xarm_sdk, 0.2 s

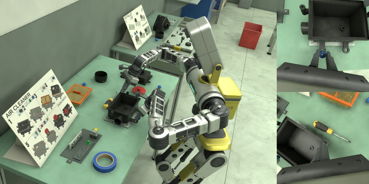R 439 -239 100, 40 13 -91, 31 -95 0, 0. L 361 -40 68, 35 -29 -89, -64 -77 0, 21. Base. Camera 605 1194 1075, -15 -82 -56, -99 10 11
right.set_servo_cartesian([439.3, -238.8, 99.9, 179.8, -25.1, 18.1])
right.set_gripper_position(0)
left.set_servo_cartesian([361.4, -40.4, 67.6, -179.7, -27.1, -39.9])
left.set_gripper_position(164)
base.move(0.0, 0.0, 0.0)

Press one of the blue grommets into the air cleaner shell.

right.set_servo_cartesian([438.4, -239.4, 89.0, 180.0, -23.8, 17.8])
left.set_servo_cartesian([364.3, -42.4, 65.1, -179.8, -27.1, -39.9])
left.set_gripper_position(0)
base.move(-0.1, 0.0, 0.0)
